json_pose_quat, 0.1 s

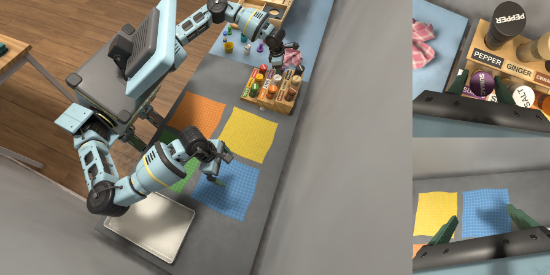R 618 -122 223, 48 13 -87, 26 -97 0, 110. L 615 550 92, 37 8 -93, 21 -98 0, 56. Base. Camera 692 -337 927, -25 37 -89, 87 49 -4
{"right": {"position": [0.618, -0.122, 0.223], "rotation": [0.034, -0.958, -0.127, -0.257], "gripper": 0.110}, "left": {"position": [0.615, 0.550, 0.092], "rotation": [0.021, -0.976, -0.104, -0.190], "gripper": 0.056}, "base": [0.000, 0.000, 0.000]}

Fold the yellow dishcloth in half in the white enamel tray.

{"right": {"position": [0.616, -0.117, 0.220], "rotation": [0.031, -0.957, -0.146, -0.250], "gripper": 0.105}, "left": {"position": [0.615, 0.550, 0.110], "rotation": [0.020, -0.976, -0.104, -0.189]}}
